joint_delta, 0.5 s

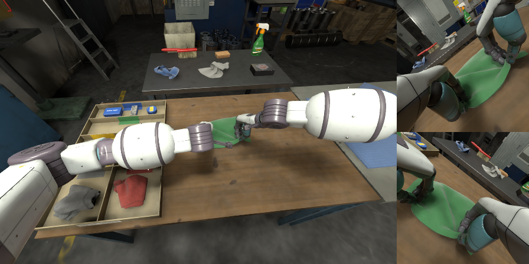R joints 111 65 -112 121 45 -51 65, 624 -258 833, -10 0 -99, 98 17 -10, 0, tips 23 52 151, 31 71 153, 6 68 152. L joints 83 27 -85 117 18 -85 78, 619 -83 821, 8 0 -100, -98 17 -8, 1, tips 23 -51 151, 30 -71 153, 6 -73 152. Torso joints 457. Base. Head -6 50. Camera 204 -8 1409, 63 -6 -77, -10 -100 0

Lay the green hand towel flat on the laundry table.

R501509507509485502506500t502520491i499486494m500495498 L509498512495531495487499t502480492i499516494m501507499 B500500500
